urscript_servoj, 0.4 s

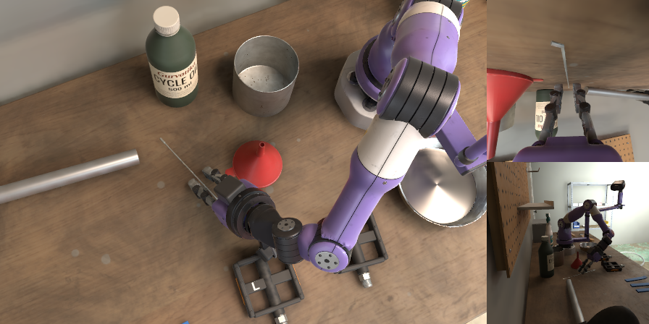R joints -39 52 97 61 35 -104, 336 25 21, 24 -73 -64, 95 31 0, 17. Camera 413 236 739, -19 -28 -94, -90 43 5
servoj([-0.6846, 0.8998, 1.6880, 1.0569, 0.6130, -1.8218])
rq_move(202)

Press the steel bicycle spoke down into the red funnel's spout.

servoj([-0.6812, 0.9246, 1.6789, 1.0455, 0.6029, -1.8073])
